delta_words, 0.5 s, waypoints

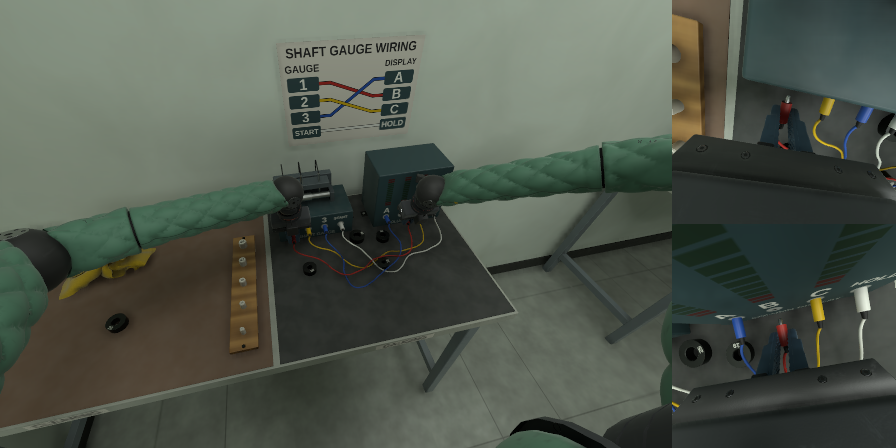R 240 683 709, -9 91 41, 98 1 21, 12. L -134 685 628, -3 99 13, 98 0 22, 13. Base. Camera 739, 0 70 71, 100 0 0

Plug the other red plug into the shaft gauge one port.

R left 3 down 5 away 6 tipaway 0 close 12 L left 2 down 5 away 6 tipaway 0 close 13 B500500500
